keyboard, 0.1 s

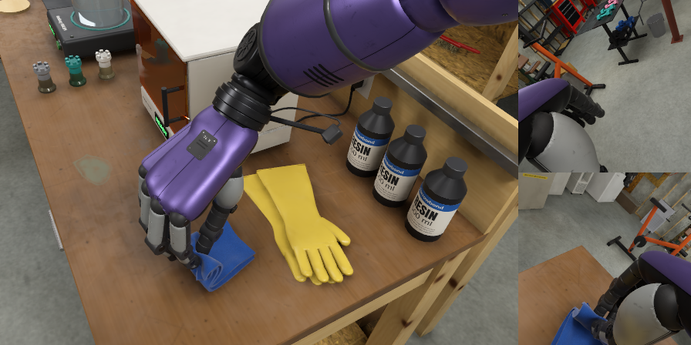R -53 644 460, -3 100 -2, -71 -4 -70, 0, tips 29 73 215, 37 100 220, 7 96 218, -22 92 213, -48 96 191. L -417 544 -252, 0 100 0, 97 0 -26, 168, tips 26 19 216, 37 -182 218, 7 -183 219, -22 -184 213, -49 -181 180. Camera 1582, 6 70 71, 100 -8 0

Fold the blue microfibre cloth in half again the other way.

R> d2 w1
